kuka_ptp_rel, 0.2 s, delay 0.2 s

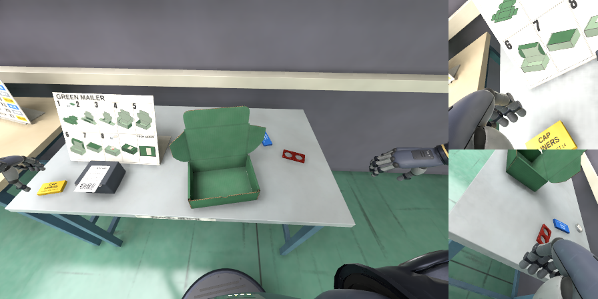R joints -12 63 37 69 94 -98 -95, 351 -632 124, 11 -7 -99, 45 89 -1, 64, tips 15 7 124, 21 86 126, 4 86 126, -12 87 122, -27 89 109. L joints 36 44 13 55 45 -73 -33, 579 615 95, -1 -1 -100, -100 -1 1, 73, tips 15 -3 124, 21 -91 125, 4 -91 125, -13 -92 121, -27 -91 109. Torso joints 693. Base. Head -10 48. Camera 128 -13 623, 66 -12 -74, -17 -98 0

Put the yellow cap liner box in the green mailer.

R: PTP_REL {A1 0.07, A2 0.03, A3 -0.12, A4 -0.01, A5 0.01, A6 0.04, A7 0.04}
R: GRIP(64.5)
L: PTP_REL {A1 0.14, A2 -0.02, A3 -0.07, A4 -0.22, A5 -0.03, A6 0.07, A7 -0.08}
